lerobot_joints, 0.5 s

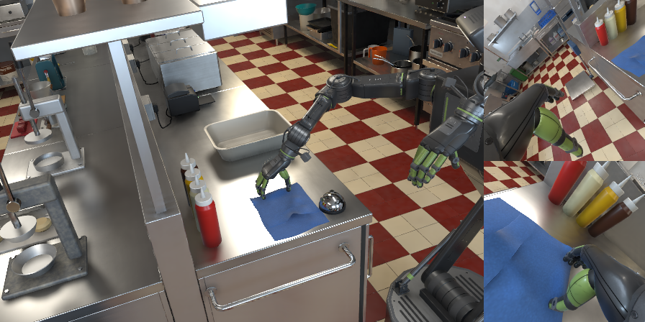R joints 87 40 -99 77 61 -51 51, 646 -237 915, 1 0 -100, 100 -2 1, 80, tips 15 -1 124, 21 94 125, 4 94 125, -12 95 122, -28 95 107. L joints 125 63 -82 113 91 -96 50, 422 271 1230, 0 0 -100, -100 0 0, 96, tips 15 12 123, 21 -106 124, 4 -106 125, -13 -107 122, -28 -104 102. Torso joints 428. Camera 1050 969 1836, -20 -83 -52, -94 31 -12
{"right_j1.pos": 86.9, "right_j2.pos": 39.8, "right_j3.pos": -99.5, "right_j4.pos": 76.6, "right_j5.pos": 61.2, "right_j6.pos": -50.9, "right_j7.pos": 51.1, "right_grip.pos": 83, "right_thumb_x.pos": 14.9, "right_thumb_y.pos": -1.1, "right_thumb_z.pos": 124.3, "right_index_x.pos": 20.9, "right_index_y.pos": 94.2, "right_index_z.pos": 125.4, "right_middle_x.pos": 3.7, "right_middle_y.pos": 93.8, "right_middle_z.pos": 125.0, "right_ring_x.pos": -12.5, "right_ring_y.pos": 94.6, "right_ring_z.pos": 121.9, "right_little_x.pos": -27.5, "right_little_y.pos": 95.3, "right_little_z.pos": 106.9, "left_j1.pos": 124.6, "left_j2.pos": 63.4, "left_j3.pos": -82.1, "left_j4.pos": 112.9, "left_j5.pos": 91.2, "left_j6.pos": -95.8, "left_j7.pos": 49.5, "left_grip.pos": 100, "left_thumb_x.pos": 15.1, "left_thumb_y.pos": 12.0, "left_thumb_z.pos": 123.1, "left_index_x.pos": 21.1, "left_index_y.pos": -105.6, "left_index_z.pos": 124.2, "left_middle_x.pos": 4.0, "left_middle_y.pos": -106.2, "left_middle_z.pos": 125.3, "left_ring_x.pos": -12.6, "left_ring_y.pos": -106.9, "left_ring_z.pos": 121.5, "left_little_x.pos": -28.1, "left_little_y.pos": -104.4, "left_little_z.pos": 102.2, "t1.pos": 428.5}

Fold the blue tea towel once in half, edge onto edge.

{"right_j1.pos": 86.9, "right_j2.pos": 31.7, "right_j3.pos": -100.0, "right_j4.pos": 71.7, "right_j5.pos": 60.6, "right_j6.pos": -52.3, "right_j7.pos": 54.4, "right_grip.pos": 83, "right_thumb_x.pos": 15.2, "right_thumb_y.pos": -0.3, "right_thumb_z.pos": 124.3, "right_index_x.pos": 20.9, "right_index_y.pos": 94.0, "right_index_z.pos": 125.2, "right_middle_x.pos": 3.7, "right_middle_y.pos": 94.0, "right_middle_z.pos": 125.0, "right_ring_x.pos": -12.5, "right_ring_y.pos": 94.8, "right_ring_z.pos": 121.9, "right_little_x.pos": -27.4, "right_little_y.pos": 95.4, "right_little_z.pos": 107.2, "left_j1.pos": 124.6, "left_j2.pos": 63.4, "left_j3.pos": -82.1, "left_j4.pos": 112.9, "left_j5.pos": 91.1, "left_j6.pos": -95.8, "left_j7.pos": 49.5, "left_grip.pos": 100, "left_thumb_x.pos": 15.0, "left_thumb_y.pos": 11.9, "left_thumb_z.pos": 123.1, "left_index_x.pos": 21.1, "left_index_y.pos": -105.6, "left_index_z.pos": 124.2, "left_middle_x.pos": 4.0, "left_middle_y.pos": -106.2, "left_middle_z.pos": 125.3, "left_ring_x.pos": -12.6, "left_ring_y.pos": -106.9, "left_ring_z.pos": 121.5, "left_little_x.pos": -28.2, "left_little_y.pos": -104.3, "left_little_z.pos": 102.2, "t1.pos": 428.8}
